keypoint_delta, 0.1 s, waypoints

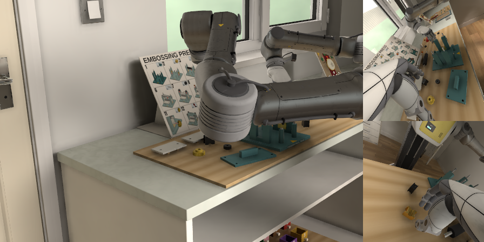R 358 460 1661, 0 100 0, 13 0 -99, 32, tips 15 27 134, 25 75 135, 7 75 135, -11 75 132. L 79 320 1267, 0 100 0, -27 0 -96, 104, tips 9 10 133, 25 -112 135, 6 -113 135, -11 -113 131. Base. Camera 1281, -1 29 96, 100 3 0

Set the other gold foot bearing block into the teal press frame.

R509506499499501505501501496t500500500i500500500m500500500 L499500499502501501500500501 B500500500
